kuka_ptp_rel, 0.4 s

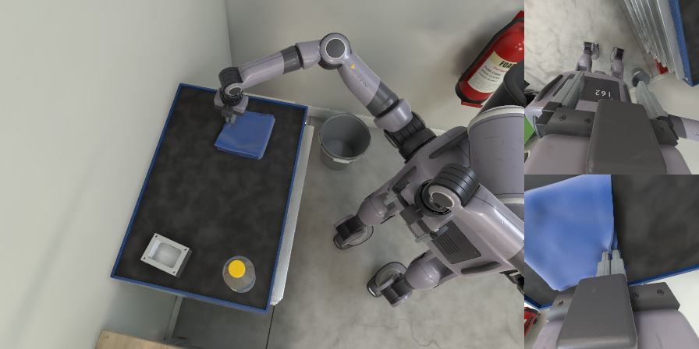R joints -27 114 9 69 114 -76 -55, 406 -630 30, 6 -7 -100, 64 -76 9, 6. L joints 152 -3 -98 71 -28 100 -105, 274 -55 293, 0 0 -100, 0 -100 0, 94. Torso joints 354. Camera 655 -55 1070, -20 -31 -93, -84 54 0

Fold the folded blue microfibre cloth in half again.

R: PTP_REL {A1 -0.73, A2 0.42, A3 0.67, A4 -1.59, A5 0.57, A6 -0.64, A7 -1.08}
R: GRIP(7.1)
L: PTP_REL {A1 0.00, A2 0.05, A3 0.00, A4 0.08, A5 0.00, A6 -0.04, A7 0.01}
